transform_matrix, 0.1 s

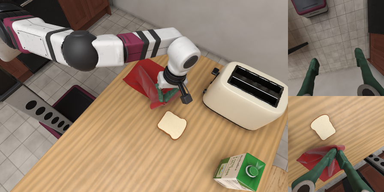R 210 -657 188, -19 7 -98, -67 72 18, 2. L 562 212 95, 0 0 -100, 0 100 0, 100. Camera -46 -757 730, 36 27 -89, 58 -82 -1
right matrix: -0.721 -0.666 -0.192 0.210 -0.687 0.724 0.070 -0.657 0.092 0.182 -0.979 0.188; gripper: 0.002
left matrix: -1.000 0.001 -0.001 0.562 0.001 1.000 -0.001 0.212 0.001 -0.001 -1.000 0.095; gripper: 0.100

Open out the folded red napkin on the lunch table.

right matrix: -0.725 -0.671 -0.157 0.182 -0.686 0.725 0.065 -0.681 0.070 0.154 -0.985 0.161; gripper: 0.000
left matrix: -1.000 0.001 0.000 0.562 0.001 1.000 0.000 0.212 0.000 0.000 -1.000 0.095
